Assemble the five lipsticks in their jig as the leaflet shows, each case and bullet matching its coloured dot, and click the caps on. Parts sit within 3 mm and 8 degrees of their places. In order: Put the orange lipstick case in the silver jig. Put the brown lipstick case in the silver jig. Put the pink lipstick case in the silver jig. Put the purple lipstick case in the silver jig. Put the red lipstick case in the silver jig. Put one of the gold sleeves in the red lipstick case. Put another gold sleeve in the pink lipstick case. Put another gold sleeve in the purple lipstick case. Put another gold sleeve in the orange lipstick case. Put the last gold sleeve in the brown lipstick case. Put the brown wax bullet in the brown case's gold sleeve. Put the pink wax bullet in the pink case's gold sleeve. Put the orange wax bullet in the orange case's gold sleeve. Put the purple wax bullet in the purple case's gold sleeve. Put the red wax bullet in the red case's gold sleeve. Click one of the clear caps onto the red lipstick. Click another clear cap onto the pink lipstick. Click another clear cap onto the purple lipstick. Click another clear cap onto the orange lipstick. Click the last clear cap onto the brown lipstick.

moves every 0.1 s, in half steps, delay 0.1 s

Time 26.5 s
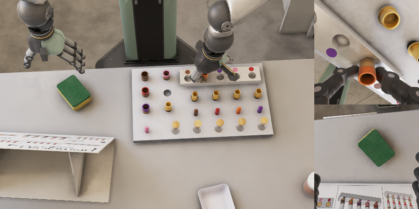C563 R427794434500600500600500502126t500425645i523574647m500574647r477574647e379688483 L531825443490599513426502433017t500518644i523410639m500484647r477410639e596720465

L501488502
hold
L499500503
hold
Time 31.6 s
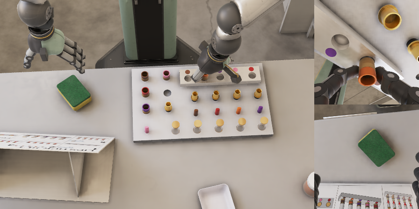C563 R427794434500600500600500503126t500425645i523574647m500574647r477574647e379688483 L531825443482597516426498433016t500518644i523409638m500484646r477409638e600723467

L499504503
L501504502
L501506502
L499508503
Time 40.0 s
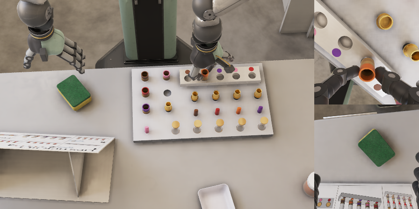C563 R427794434500600500600500502126t500425645i523574647m500574647r477574647e379688483 L531822442504600503426505433018t500519644i523414641m500484646r477414641e590715462

hold
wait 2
L500500504
hold
L501502502
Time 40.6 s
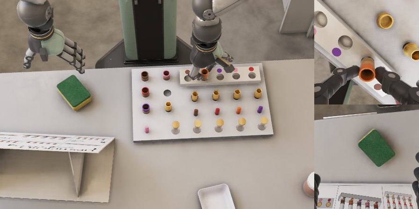C563 R427794434500600500600500503126t500425645i523574647m500574647r477574647e379688483 L531822442504600503426505433018t500519644i523415642m500484646r477415642e589715462

L501504502
L499504503
L499506503
L499508503
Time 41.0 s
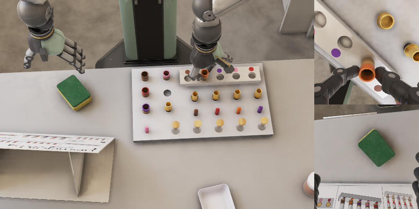C563 R427794434500600500600500503126t500425645i523574647m500574647r477574647e379688483 L531823442504600503426505433018t500519644i523415642m500484646r477415642e589716462

L500510504
L499508503
L499506503
L501504502
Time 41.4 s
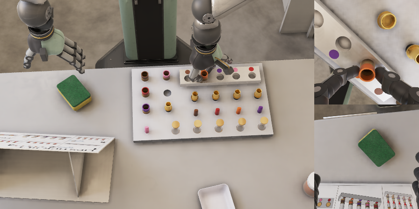C563 R427794434500600500600500503126t500425645i523574647m500574647r477574647e379688483 L531825443504600503426505433018t500519644i523415642m500484646r477415642e589717461

L501502502
L501500502
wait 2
Lt500498499m500503499
L499496503t500500501m500501500
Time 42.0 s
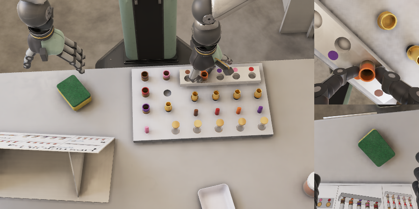C563 R427794434500600500600500503126t500425645i523574647m500574647r477574647e379688483 L531826443504600503426505433018t500519644i523415642m500484646r477415642e589718461

Lt500501500m500499500
L501496502t500501500
L501492502t500501500m500499500
L498482501t500502500m500499500
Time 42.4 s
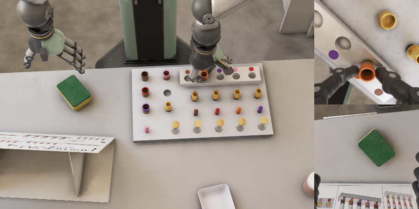C563 R427794434500600500600500502126t500425645i523574647m500574647r477574647e379688483 L531825443504600503426505433021t500521645i523415642m500482646r477415642e589717461

L494470502t500505500i500499499m500495500r500499499e493478504
L486460504t500506500i500491494m500494500r500491494
L465458505t500504500i500487491m500494500r500487491
L447464505i500487491r500487491
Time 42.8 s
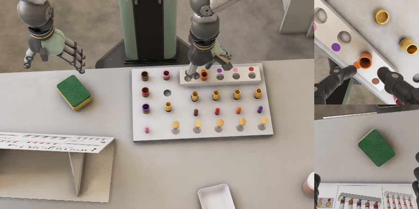C563 R427794434500600500600500502126t500425645i523574647m500574647r477574647e379688483 L528818443504600503426505433029t500525645i523411639m500478646r477411639e588713462

L424476503t500501500i500490492r500490492
L407490502i500494495r500494495
L401504503i500496497r500496497e408502463
L404514506e409508468
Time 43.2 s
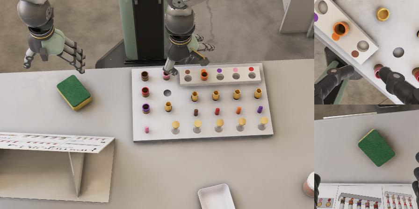C563 R427794434500600500600500502126t500425645i523574647m500574647r477574647e379688483 L508815443504600503426505433033t500526645i523399630m500475646r477399630e570710455

L416518506i500499499r500499499
L427520504
L441522504
L454522505
